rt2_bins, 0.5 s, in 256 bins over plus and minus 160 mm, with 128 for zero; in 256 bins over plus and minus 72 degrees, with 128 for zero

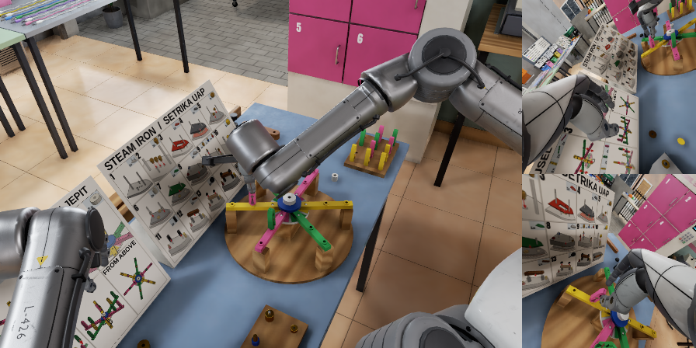R 634 167 167, 5 -4 -100, 86 -50 6, 12, tips 15 31 134, 17 70 135, 7 48 72, -11 44 65. L 483 533 244, 0 0 -100, -92 40 0, 32, tips 15 -27 134, 25 -75 135, 7 -75 135, -11 -44 71. Base. Camera -8 464 804, 68 -34 -66, -46 -89 -2

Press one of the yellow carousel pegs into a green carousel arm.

0 137 89 152 128 129 135 230 128 129 129 128 128 128 127 128 132 128 128 131 128 128 128 128 128 128 176 128 128 128 128 128 128 128 128 128 128 128 128 128 128 128
